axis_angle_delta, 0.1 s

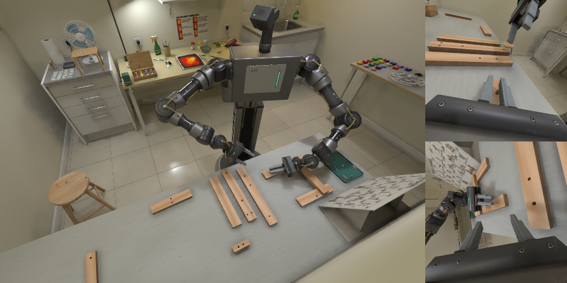R 452 -113 127, 14 80 -58, 24 -59 -77, 60. L 489 25 57, 0 -94 -34, -100 0 0, 14. Base. Camera 1104 -330 975, -69 2 -73, 6 100 -2

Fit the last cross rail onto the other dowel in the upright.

right position: 0.0 0.0 0.0
left position: 0.0 0.0 1.2
